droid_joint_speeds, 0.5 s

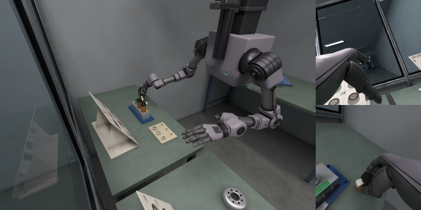R joints -15 39 99 2 -65 88, 403 -554 69, 19 8 -98, 38 -93 0, 34, tips 14 20 124, 22 69 125, 5 69 125, -12 41 56, -28 39 52. L joints -31 6 138 0 -17 24, 411 263 280, 78 -24 -58, -62 -22 -75, 96, tips 15 12 123, 26 -105 124, 5 -106 125, -16 -106 122, -40 -102 103. Torso joints 588. Base. Camera 730 686 786, -31 -78 -54, -93 37 0

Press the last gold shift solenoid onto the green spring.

[-0.09, 0.29, 0.12, 0.38, 0.28, -0.40, 0.81, 0.001, 0.004, -0.002, 0.000, -0.003, 0.000, 0.000, -0.002, -0.002, 0.000, 0.004, -0.001, 0.000, 0.000, 0.000, 0.00, 0.01, 0.00, -0.01, 0.00, 0.02, 0.00, 0.000, 0.000, 0.000, 0.000, 0.000, 0.000, 0.000, 0.000, 0.000, 0.000, 0.000, 0.000, 0.000, 0.000, 0.000, 0.000, 0.000, 0.000, 0.000]
